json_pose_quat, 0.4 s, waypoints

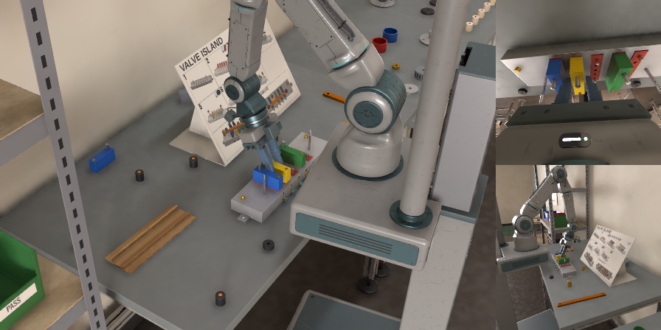R 297 -16 71, -43 8 -90, -18 -98 0, 28. Base. Camera -196 1277 1148, 32 -72 -62, -92 -40 0
{"arm": {"position": [0.297, -0.016, 0.071], "rotation": [0.019, -0.971, 0.086, 0.224], "gripper": 0.028}, "base": [0.000, 0.000, 0.000]}

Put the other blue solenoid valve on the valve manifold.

{"arm": {"position": [0.320, -0.010, 0.130], "rotation": [0.029, -0.966, 0.139, 0.216]}}
